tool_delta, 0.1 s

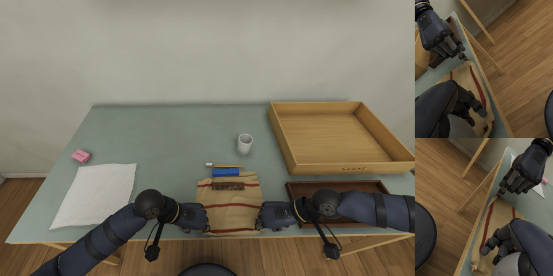R 194 634 160, -2 100 0, -100 -2 4, 22, tips 15 21 124, 15 73 125, 6 43 74, -10 40 66, -22 39 60. L -36 634 155, 2 100 0, -100 2 -2, 22, tips 15 -21 125, 15 -73 126, 7 -44 74, -10 -40 66, -21 -39 60. Base. Head 0 49. Camera 673, 0 75 66, 100 0 0

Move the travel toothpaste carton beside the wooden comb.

R488504486501500516500t500500500i500500500m500500500l500500500 L492506484500500500501t500500500i500500500m500500499r500500499l500500500 B500500500
